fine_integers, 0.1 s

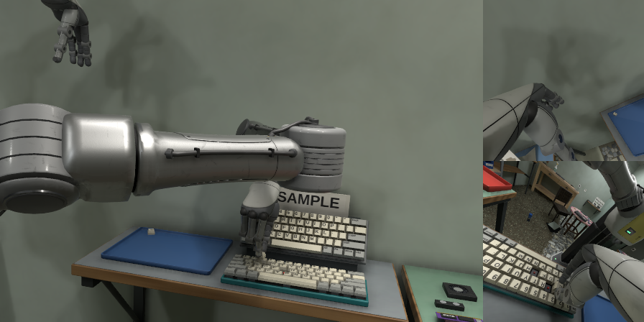R 513 -510 60, 0 1 -100, -94 35 0, 3, tips 16 36 134, 17 63 135, 7 48 76, -11 44 68. L 584 -67 441, 0 0 -100, -100 0 0, 104, tips 9 10 133, 25 -112 135, 6 -113 135, -11 -113 131. Base. Camera -398 -496 407, 98 4 -17, 5 -100 6
51322,-51028,6035,-17831,25779,160,277,1621,3627,13405,1737,6297,13547,673,4751,7632,-1089,4354,6763,58366,-6739,44082,-22214,22207,46,10370,877,992,13309,2492,-11246,13485,649,-11257,13531,-1139,-11316,13132,0,0,0

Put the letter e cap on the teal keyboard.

51116,-52083,5311,-19284,24790,30,0,1606,3802,13328,1737,6108,13445,669,4752,7623,-1091,4354,6787,58393,-6761,44129,-22218,22216,56,10370,877,992,13309,2492,-11246,13485,649,-11257,13531,-1139,-11316,13132,-7,7,0
